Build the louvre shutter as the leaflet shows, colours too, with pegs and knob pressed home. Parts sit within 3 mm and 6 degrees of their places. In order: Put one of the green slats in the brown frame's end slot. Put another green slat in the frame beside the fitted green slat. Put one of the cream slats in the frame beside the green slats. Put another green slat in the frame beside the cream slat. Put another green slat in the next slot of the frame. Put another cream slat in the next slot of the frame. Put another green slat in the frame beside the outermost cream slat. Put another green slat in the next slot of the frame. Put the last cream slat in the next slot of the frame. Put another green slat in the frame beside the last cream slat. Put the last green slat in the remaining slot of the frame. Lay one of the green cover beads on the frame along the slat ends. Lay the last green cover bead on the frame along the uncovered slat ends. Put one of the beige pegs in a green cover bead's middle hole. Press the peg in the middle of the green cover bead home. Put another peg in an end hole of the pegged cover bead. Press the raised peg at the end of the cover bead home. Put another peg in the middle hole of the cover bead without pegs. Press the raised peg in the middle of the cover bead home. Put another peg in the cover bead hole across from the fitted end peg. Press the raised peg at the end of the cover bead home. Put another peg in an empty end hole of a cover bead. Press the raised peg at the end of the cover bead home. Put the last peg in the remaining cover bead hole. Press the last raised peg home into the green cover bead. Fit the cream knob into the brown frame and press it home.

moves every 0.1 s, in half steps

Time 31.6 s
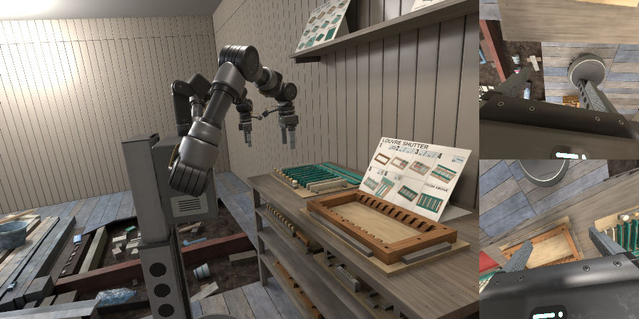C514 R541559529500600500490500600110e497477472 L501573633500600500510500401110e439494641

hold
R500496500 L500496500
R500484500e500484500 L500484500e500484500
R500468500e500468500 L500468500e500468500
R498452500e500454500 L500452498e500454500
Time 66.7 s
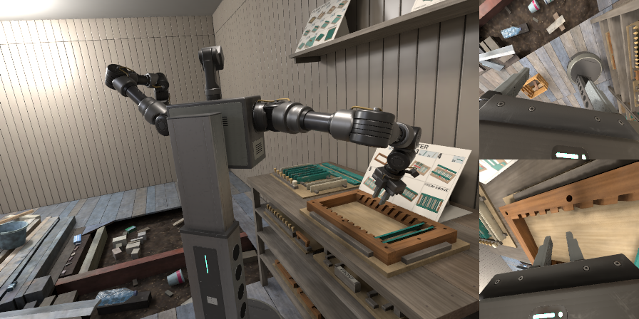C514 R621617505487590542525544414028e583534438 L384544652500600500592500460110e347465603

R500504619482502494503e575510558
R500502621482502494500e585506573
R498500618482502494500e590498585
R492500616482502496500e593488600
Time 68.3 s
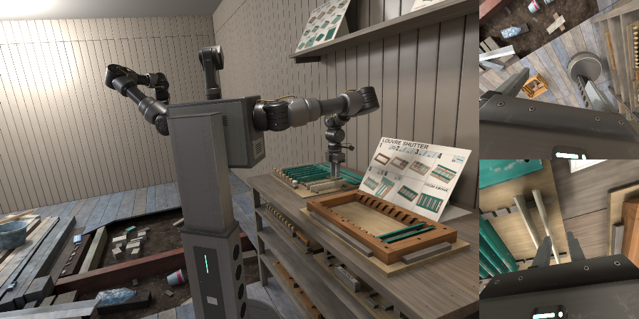C514 R609619594499600501524501403031e623522538 L384544653500600500592500460110e346465603

R494530558
R497528530
R499522510
R500514500
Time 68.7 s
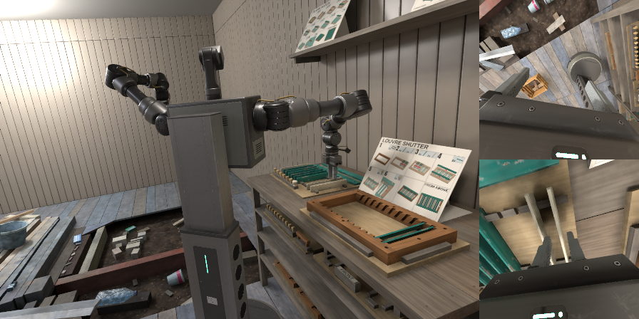C514 R608624600499600500525500403031e620525548 L384544653500600500592500460110e346465603

R500508500
hold
hold
hold
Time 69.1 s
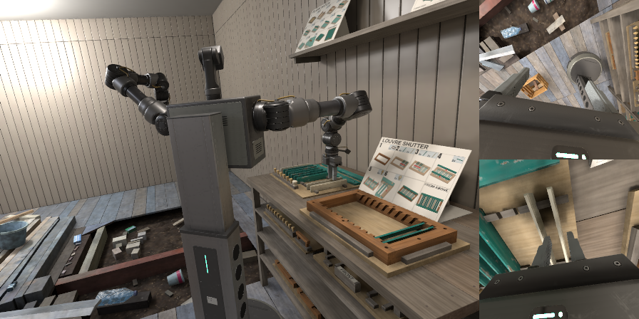C514 R608625600500600500525500403031e620526548 L384544653500600500592500460110e346465603

hold
R502518498
R502534498
R500542498
R500534500
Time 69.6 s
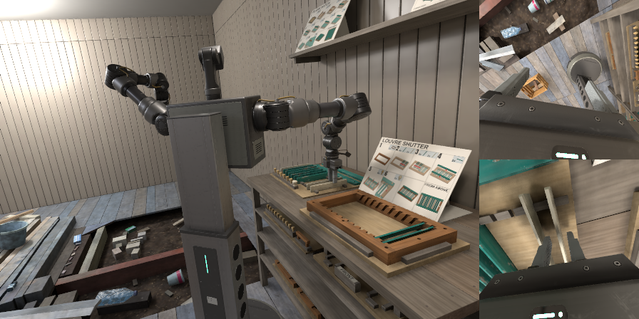C514 R609630600499600500525500403031e619529549 L384544653500600500592500460110e346465603

hold
R500506500
R500500500
R500500500500500500469
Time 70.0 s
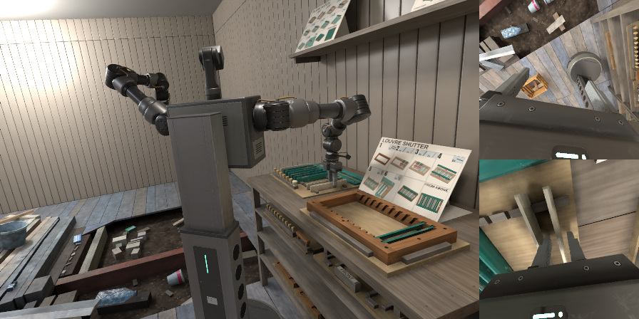C514 R609633600500600500525500403031e619530549 L384544653500600500592500460110e346465603

hold
hold
hold
hold
